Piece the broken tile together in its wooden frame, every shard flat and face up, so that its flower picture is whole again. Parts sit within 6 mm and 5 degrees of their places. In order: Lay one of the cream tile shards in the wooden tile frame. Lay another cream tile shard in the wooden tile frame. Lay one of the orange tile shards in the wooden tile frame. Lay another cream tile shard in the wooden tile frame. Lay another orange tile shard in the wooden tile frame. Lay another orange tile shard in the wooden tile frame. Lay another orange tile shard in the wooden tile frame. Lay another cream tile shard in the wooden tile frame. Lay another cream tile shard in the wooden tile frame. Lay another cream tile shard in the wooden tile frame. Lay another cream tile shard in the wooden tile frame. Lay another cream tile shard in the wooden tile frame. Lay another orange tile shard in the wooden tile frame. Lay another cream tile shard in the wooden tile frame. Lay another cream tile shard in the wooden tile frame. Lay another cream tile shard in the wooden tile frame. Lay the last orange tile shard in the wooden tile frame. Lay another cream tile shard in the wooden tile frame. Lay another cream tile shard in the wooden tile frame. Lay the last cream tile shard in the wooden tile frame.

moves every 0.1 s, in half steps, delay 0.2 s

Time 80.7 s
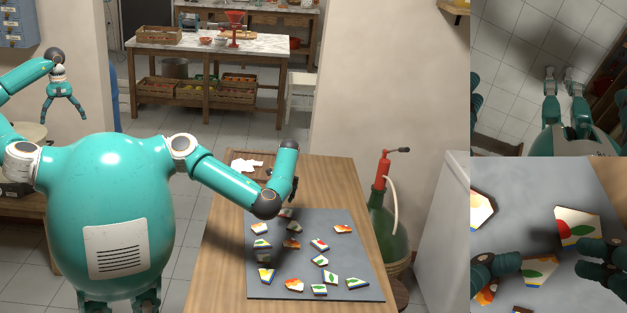C528 R553730591500600500545500589046t500468630i512531631m488531631e523685520 L340671643500600500594500533126t500575645i512426647m488426647e292645596

R516520398498464501500e438516452
R513522418498470501500e449526469
R509528446498480501500
R505530470499490498500
R503518487499496498500
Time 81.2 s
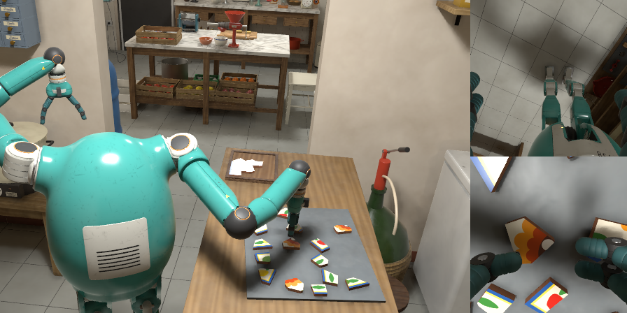C528 R558735563499600500514500599046t500468630i512531631m488531631e508690508 L340671643500600500594500533126t500575645i512426647m488426647e292645596

R499506498
hold
hold
R500518500
R500534500
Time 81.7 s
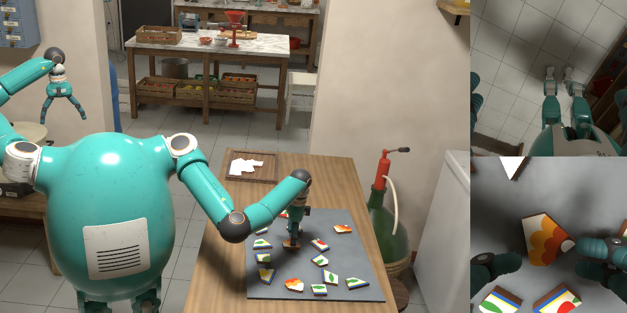C528 R558739561500600500511500599046t500468630i512531631m488531631e507691508 L340671643500600500594500533126t500575645i512426647m488426647e292645596

R500534500
R500522500t500503500i500496500m500496500
Ri500495500m500495500
R500504500t500506500i500495500m500495500
Rt500501500i500495500m500495500
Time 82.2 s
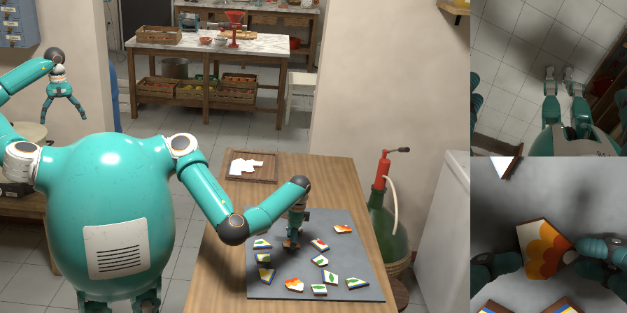C528 R558745561500600500511500599044t500469630i512530631m488529631e506694508 L340671643500600500594500533126t500575645i512426647m488426647e292645596

Rt500502499i500498499m500498499
Rt500505498i500496498m500496498
Rt500509496i500494497m500494497
Rt500509497
Rt500509497i500493497
hold
R500500500m500493497
hold
R500496500
R500492500
R500488500
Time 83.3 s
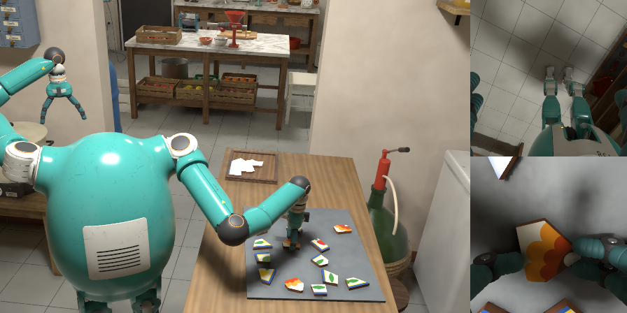C528 R558745561500600500511500599041t500470629i512528631m488528631e506694508 L340671643500600500594500533126t500575645i512426647m488426647e292645596

R501482502
R499476503
R498474510500498500500
R495476518500496500500
R494478532500492500500
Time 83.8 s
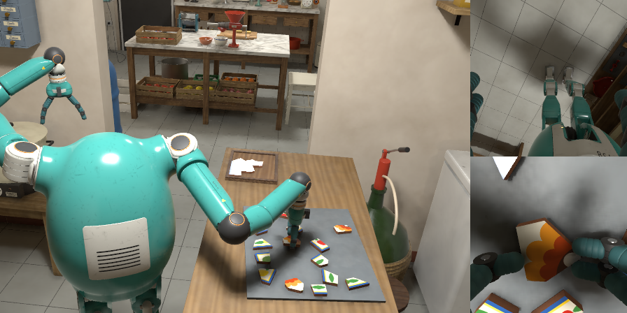C528 R558741561500600500511500599041t500470630i512528631m488528630e507691508 L340671643500600500594500533126t500575645i512426647m488426647e292645596

R493482544500490500500
R490484556501486502500e534504528
R487486564501484502500
R488488571500484500500
R487490578500482500500
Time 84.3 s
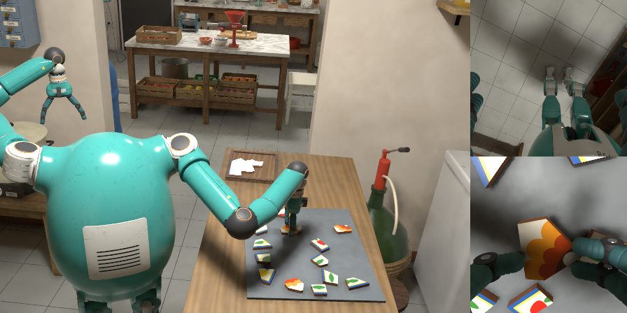C528 R556735573500600500502500600040t500470630i512528631m488527630e515690514 L340671643500600500594500533126t500575645i512426647m488426647e292645596

R486492583500480500500
R485494586500480500500
R483494591500478500500
R484494597500478500500
R483494605501476502500
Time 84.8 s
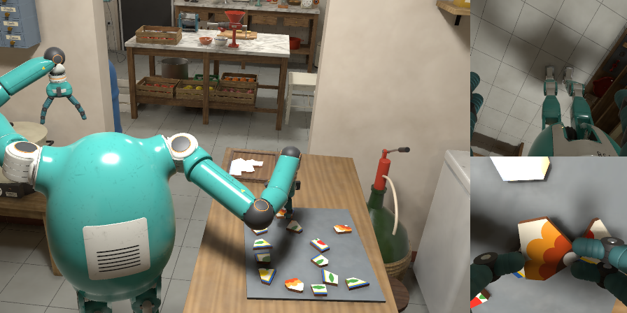C528 R552733595500600500484500599040t500470630i512528631m488527630e528690529 L340671643500600500594500533126t500575645i512426647m488426647e292645596

R480496608503474501500
R477496612502472499500
R477496616500472500500e538470604
R477498623500472500500e534460613
R477500625502470499500e522470616
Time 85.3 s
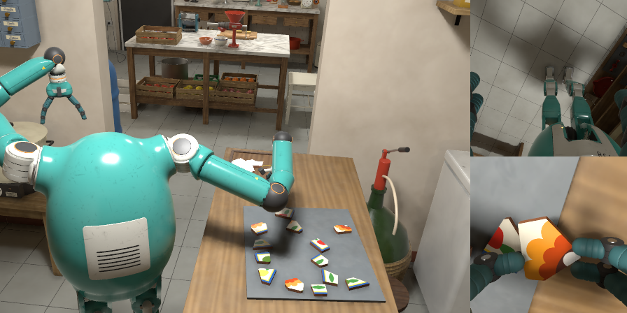C528 R546732624500600500460500592040t500470630i512528631m488527630e540686555 L340671643500600500594500533126t500575645i512426647m488426647e292645596

R477502625502470499500e511478615
R477506625502470499500e501474623
R477508628503470501500m500494499
R477508625503470501500
R482510607503474501500
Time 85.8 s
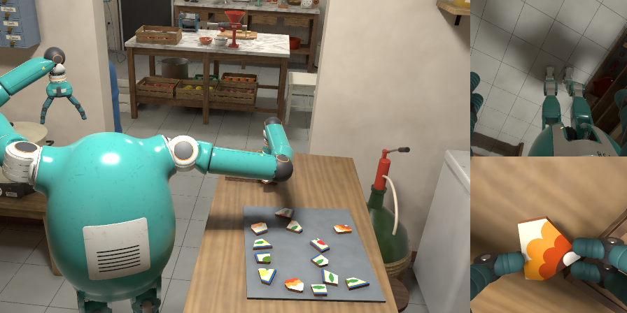C528 R540733659500600499436501577040t500470630i512528631m488527630e542678588 L340671643500600500594500533126t500575645i512426647m488426647e292645596

R485510590502478499500
R484512580502482499500
R486514570503484501500
R489520555501486502500
R494524532500492500500
